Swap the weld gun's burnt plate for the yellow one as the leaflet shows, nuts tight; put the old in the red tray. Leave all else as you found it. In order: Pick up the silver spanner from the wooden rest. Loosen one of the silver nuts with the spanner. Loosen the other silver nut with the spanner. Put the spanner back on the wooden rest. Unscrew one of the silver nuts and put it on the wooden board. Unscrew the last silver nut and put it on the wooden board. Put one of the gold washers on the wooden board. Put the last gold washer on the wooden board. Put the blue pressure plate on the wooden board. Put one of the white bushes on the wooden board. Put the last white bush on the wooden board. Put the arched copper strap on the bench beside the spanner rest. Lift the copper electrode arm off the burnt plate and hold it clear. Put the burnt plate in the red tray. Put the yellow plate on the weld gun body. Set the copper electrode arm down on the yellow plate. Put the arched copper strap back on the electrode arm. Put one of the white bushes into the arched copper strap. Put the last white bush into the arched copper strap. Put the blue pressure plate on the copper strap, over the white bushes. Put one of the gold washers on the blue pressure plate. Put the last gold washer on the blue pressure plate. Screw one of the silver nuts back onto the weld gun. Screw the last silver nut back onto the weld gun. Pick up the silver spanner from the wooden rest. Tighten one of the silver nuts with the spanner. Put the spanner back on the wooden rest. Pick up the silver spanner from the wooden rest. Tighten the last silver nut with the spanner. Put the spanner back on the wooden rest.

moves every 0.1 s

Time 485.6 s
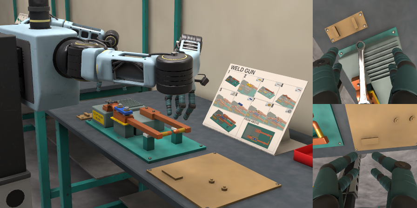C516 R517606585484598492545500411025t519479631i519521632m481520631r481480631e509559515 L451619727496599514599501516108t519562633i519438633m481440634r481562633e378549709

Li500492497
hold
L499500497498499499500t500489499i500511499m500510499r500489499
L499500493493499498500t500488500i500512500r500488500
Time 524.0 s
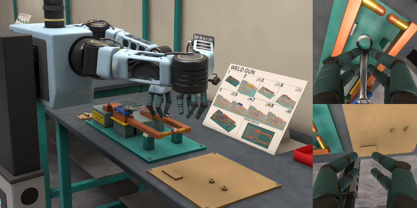C516 R527607588484598492545500410025t519479631i519521632m481520631r481480631e518559517 L503625646498600502448500415012t519513630i519485631m481485631r481512630e440554686

hold
L494499493499502501500
hold
hold
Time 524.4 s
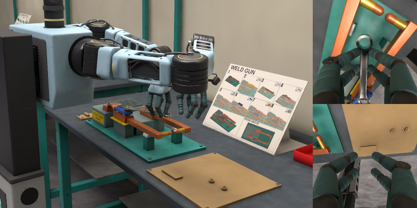C516 R527607588484598492545500410025t519479631i519521632m481520631r481480631e518559517 L503625646498600502446500416012t519513630i519485631m481485631r481512630e440554686

hold
L494499494
L493499493500502501500
hold
hold
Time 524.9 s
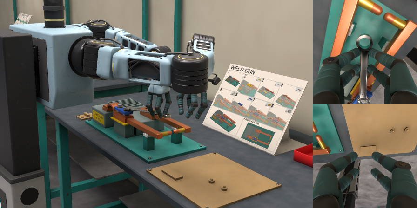C516 R527607588484598492545500410025t519479631i519521632m481520631r481480631e518559517 L502625645498600502445501416012t519513630i519485631m481485631r481512630e440554686

L494498494
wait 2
L494499494499501501500
L494499493499502501500
hold
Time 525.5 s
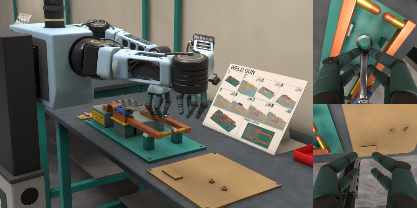C516 R527607588484598492545500410025t519479631i519521632m481520631r481480631e518559517 L502625645498600502444500417012t519513630i519485631m481485631r481512630e440554685

hold
L494498494
hold
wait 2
L494499494500502500500
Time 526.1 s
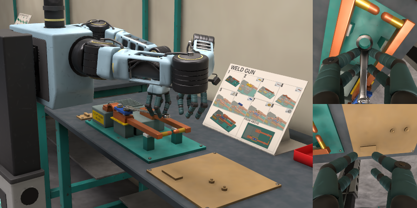C516 R527607588484598492545500410025t519479631i519521632m481520631r481480631e518559517 L502625644498600502444500417012t519513630i519485631m481485631r481512630e440554686

L493499493
hold
hold
L494499495499501501500
hold
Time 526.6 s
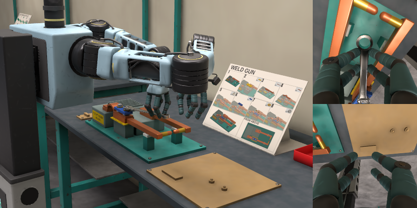C516 R527607588484598492545500410025t519479631i519521632m481520631r481480631e518559517 L502625644498600502442501418012t519513630i519485631m481485631r481512630e440554686

hold
hold
L494498494500501501500t500489496i500531481m500531483r501478489
L493498493500502501500
hold
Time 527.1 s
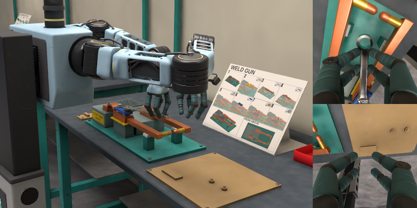C516 R527607588484598492545500410025t519479631i519521632m481520631r481480631e518559517 L501625644498600502442500419012t519513630i519486631m481485631r481512630e440554686

L494499494
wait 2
L494499494
L493499493499502501500
hold
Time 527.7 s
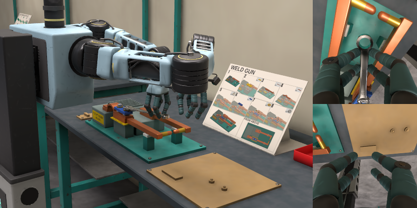C516 R527607588484598492545500410025t519479631i519521632m481520631r481480631e518559517 L501625643498600502441500419012t519513630i519486631m481485631r481512630e440554685

hold
hold
hold
L494498494500501500500
L493498493500502500500
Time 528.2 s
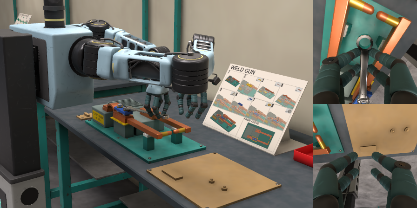C516 R527607588484598492545500410025t519479631i519521632m481520631r481480631e518559517 L501625643498600502440500420012t519513630i519486631m481485631r481512630e440554686

hold
hold
L494499495
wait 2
L494499494500501501500
L493499494500502501500
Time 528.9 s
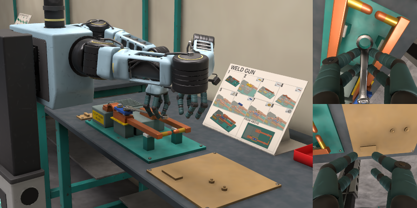C516 R527607588484598492545500410025t519479631i519521632m481520631r481480631e518559517 L501625643498600502439500421012t519513630i519486631m481485631r481512630e440553686

hold
hold
hold
L493498494499501501500
L493498493499502501500
